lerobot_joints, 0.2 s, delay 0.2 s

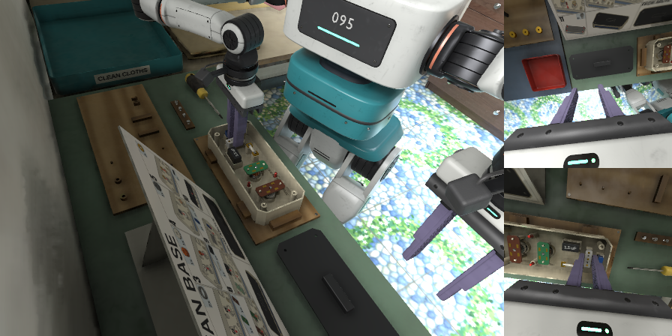R joints 82 34 -82 127 -93 97 -69, 325 -102 39, 0 0 -100, -33 -95 1, 19. L joints 115 63 -95 97 104 -106 16, 438 360 189, 0 0 -100, -33 -94 0, 50. Torso joints 279. Base. Camera 765 289 583, -54 -40 -74, -67 74 9
{"right_j1.pos": 82.2, "right_j2.pos": 34.2, "right_j3.pos": -81.7, "right_j4.pos": 126.5, "right_j5.pos": -92.7, "right_j6.pos": 97.2, "right_j7.pos": -69.3, "right_grip.pos": 15, "left_j1.pos": 115.2, "left_j2.pos": 63.5, "left_j3.pos": -94.9, "left_j4.pos": 97.4, "left_j5.pos": 103.6, "left_j6.pos": -106.0, "left_j7.pos": 16.1, "left_grip.pos": 39, "t1.pos": 279.3, "forward.pos": 0.0, "left.pos": 0.0, "turn_left.pos": 0.0}

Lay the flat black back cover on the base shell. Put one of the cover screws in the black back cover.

{"right_j1.pos": 82.9, "right_j2.pos": 34.1, "right_j3.pos": -81.0, "right_j4.pos": 126.5, "right_j5.pos": -91.5, "right_j6.pos": 97.7, "right_j7.pos": -69.2, "right_grip.pos": 15, "left_j1.pos": 114.6, "left_j2.pos": 63.4, "left_j3.pos": -94.7, "left_j4.pos": 97.8, "left_j5.pos": 103.4, "left_j6.pos": -105.6, "left_j7.pos": 13.5, "left_grip.pos": 41, "t1.pos": 279.3, "forward.pos": 0.0, "left.pos": 0.0, "turn_left.pos": 0.0}
